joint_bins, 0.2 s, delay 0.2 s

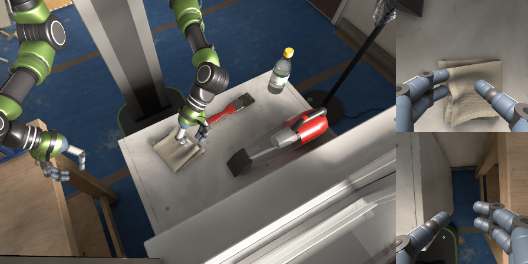R joints 29 -2 103 44 -106 63, 471 -329 952, 31 1 -95, 3 -100 0, 30, tips 0 -24 146, 12 23 147, -12 23 147. L joints -11 3 85 49 -67 92, 524 40 884, 21 -15 -97, 9 -98 18, 32, tips 0 25 145, 12 -24 146, -12 -24 146. Torso joints 771. Camera 866 -78 1633, -43 18 -89, 46 89 -5

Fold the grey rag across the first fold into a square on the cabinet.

128 128 128 128 128 128 60 128 128 128 128 128 128 128 128 128 126 135 120 122 111 111 65 128 128 128 128 128 128 128 128 128 128
